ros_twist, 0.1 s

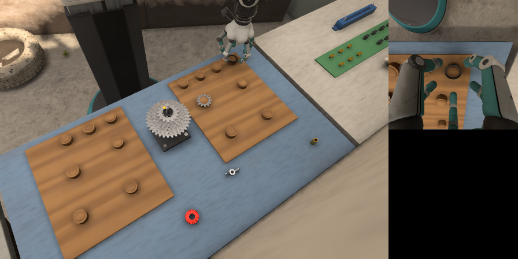R 308 454 55, 0 0 -100, 65 76 0, 77, tips 0 -46 147, 44 -15 146, 27 38 146, -27 38 147, -44 -14 147. Base. Camera 942 21 770, -43 20 -88, 33 94 5

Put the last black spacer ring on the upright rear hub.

twist: {linear: {x: 0.003, y: 0.004, z: -0.045}, angular: {x: 0.00, y: 0.00, z: 0.00}}
gripper: {position: 0.075}
thumb: {thumb_x: 0.000, thumb_y: 0.017, thumb_z: 0.003}
index: {index_x: -0.010, index_y: 0.000, index_z: 0.000}
middle: {middle_x: -0.009, middle_y: -0.009, middle_z: 0.001}
ring: {ring_x: 0.006, ring_y: -0.011, ring_z: 0.000}
little: {little_x: 0.013, little_y: 0.006, little_z: 0.001}
cmd_vel: {linear: {x: 0.000, y: 0.000}, angular: {z: 0.00}}
